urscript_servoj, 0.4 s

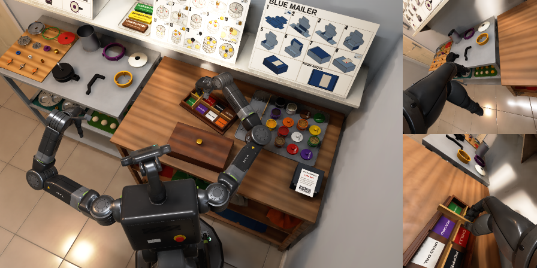R joints 104 44 -73 73 96 -67 -17, 671 -228 86, 4 4 -100, 71 70 6, 0, tips 15 39 124, 24 54 126, 7 54 125, -10 42 56, -22 42 51. L joints 97 58 -30 111 75 -116 38, 479 328 228, 0 0 -100, -100 0 0, 96, tips 15 12 123, 21 -106 124, 4 -106 125, -13 -107 122, -28 -104 102. Torso joints 129. Base. Camera -338 -150 1471, 49 -3 -87, -11 -99 -3
servoj([1.8115, 0.7720, -1.2663, 1.2702, 1.6783, -1.1732, -0.3051]) # right
rq_move(255) # right
set_thumb([0.015, 0.039, 0.124]) # right
set_index([0.024, 0.054, 0.126]) # right
set_middle([0.007, 0.054, 0.125]) # right
set_ring([-0.010, 0.042, 0.056]) # right
set_little([-0.022, 0.042, 0.051]) # right
servoj([1.6999, 1.0111, -0.5304, 1.9322, 1.3105, -2.0163, 0.6568]) # left
rq_move(0) # left
set_thumb([0.015, 0.012, 0.123]) # left
set_index([0.021, -0.106, 0.124]) # left
set_middle([0.004, -0.106, 0.125]) # left
set_ring([-0.013, -0.107, 0.122]) # left
set_little([-0.028, -0.104, 0.102]) # left
set_torso([0.129])
set_base([0.000, 0.000, 0.0000])

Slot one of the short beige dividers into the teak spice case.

servoj([1.7984, 0.7121, -1.2612, 1.1577, 1.6634, -1.1519, -0.3506]) # right
set_thumb([0.017, 0.054, 0.118]) # right
set_index([0.022, 0.046, 0.123]) # right
set_middle([0.006, 0.048, 0.122]) # right
set_little([-0.022, 0.041, 0.052]) # right
servoj([1.7002, 1.0119, -0.5292, 1.9330, 1.3122, -2.0166, 0.6576]) # left
set_base([0.000, 0.000, 0.0005])
